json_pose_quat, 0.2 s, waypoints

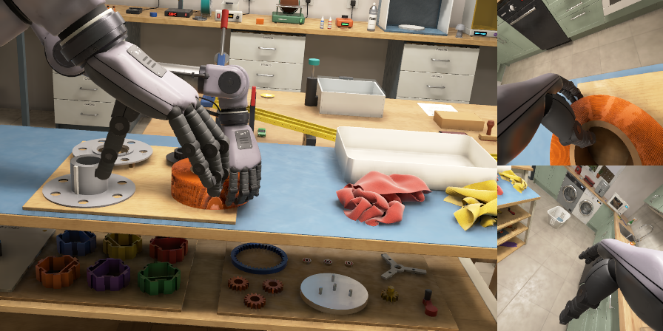R 487 -386 321, 0 0 -100, 100 0 0, 96, tips 15 -12 123, 26 105 124, 5 106 125, -16 106 122, -40 102 103. L 528 241 52, -18 32 -93, -46 81 37, 67, tips 15 -6 125, 24 -88 126, 5 -88 125, -15 -89 122, -37 -89 109. Base. Camera 583 -985 557, -1 94 -35, 100 3 6
{"right": {"position": [0.487, -0.386, 0.321], "rotation": [0.000, 0.707, 0.707, 0.000], "gripper": 0.096, "thumb": [0.015, -0.012, 0.123], "index": [0.026, 0.105, 0.124], "middle": [0.005, 0.106, 0.125], "ring": [-0.016, 0.106, 0.122], "little": [-0.040, 0.102, 0.103]}, "left": {"position": [0.528, 0.241, 0.052], "rotation": [0.048, 0.251, -0.949, -0.183], "gripper": 0.067, "thumb": [0.015, -0.006, 0.125], "index": [0.024, -0.088, 0.126], "middle": [0.005, -0.088, 0.125], "ring": [-0.015, -0.089, 0.122], "little": [-0.037, -0.089, 0.109]}, "base": [0.000, 0.000, 0.000]}

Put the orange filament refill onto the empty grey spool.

{"left": {"rotation": [0.047, 0.251, -0.949, -0.183], "gripper": 0.068, "index": [0.024, -0.088, 0.125], "middle": [0.005, -0.087, 0.125], "ring": [-0.015, -0.088, 0.122]}}
